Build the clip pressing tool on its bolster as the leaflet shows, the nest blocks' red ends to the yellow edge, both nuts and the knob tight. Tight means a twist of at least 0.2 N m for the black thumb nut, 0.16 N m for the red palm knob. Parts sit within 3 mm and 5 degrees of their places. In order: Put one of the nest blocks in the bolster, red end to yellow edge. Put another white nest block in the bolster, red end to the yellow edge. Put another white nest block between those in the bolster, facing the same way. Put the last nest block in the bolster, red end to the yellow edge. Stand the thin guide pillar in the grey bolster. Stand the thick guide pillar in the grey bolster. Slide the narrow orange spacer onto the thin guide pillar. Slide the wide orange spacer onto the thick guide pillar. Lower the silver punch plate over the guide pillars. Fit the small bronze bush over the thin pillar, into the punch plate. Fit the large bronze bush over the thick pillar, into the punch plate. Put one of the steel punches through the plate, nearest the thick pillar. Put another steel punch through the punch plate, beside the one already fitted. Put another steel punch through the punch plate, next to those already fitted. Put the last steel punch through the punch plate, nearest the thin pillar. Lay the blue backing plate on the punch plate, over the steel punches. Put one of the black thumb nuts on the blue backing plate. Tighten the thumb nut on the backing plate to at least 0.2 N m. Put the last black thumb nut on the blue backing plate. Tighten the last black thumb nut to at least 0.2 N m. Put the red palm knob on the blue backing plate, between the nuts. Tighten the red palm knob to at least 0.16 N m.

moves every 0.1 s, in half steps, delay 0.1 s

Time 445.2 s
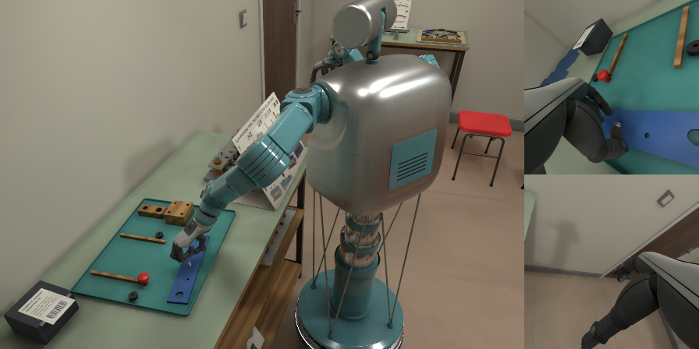C534 R559659660499600500450499586096t515488623i521606624m504606625e620663626 L441711460500600500579499561013t518473606i517434608m506457574e498612438

hold
hold
hold
hold
L500516500t500499500i500501500
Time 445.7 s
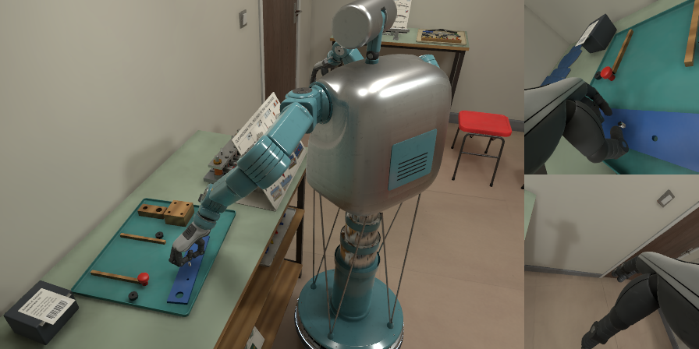C534 R559659660499600500450500586096t515488623i521606624m504606625e620663626 L440712458500600500579500562013t518473606i517434608m506457574e498613437

L500530500t500497499i501504499m500500499
L497530500t500499499i500502499m500500499
L500524500t500497499i500503498m500500499
Lt500500501i500499500m500500501
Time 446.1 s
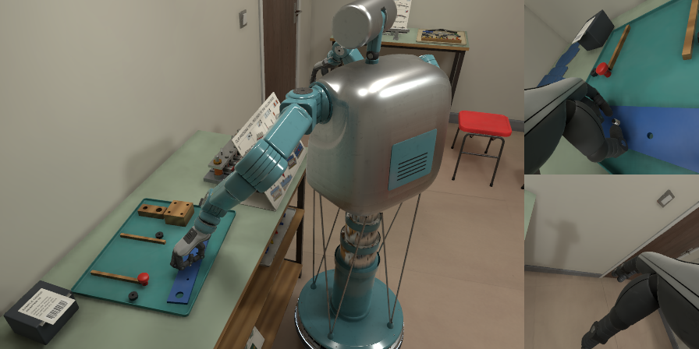C534 R559659660499600500450500586096t515488623i521606624m504606625e620663626 L440717458500600500579500562009t518471606i518436607m506457573e496617438

L500504500
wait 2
Lt500498500i500502501
Lt500496500i500504501
hold
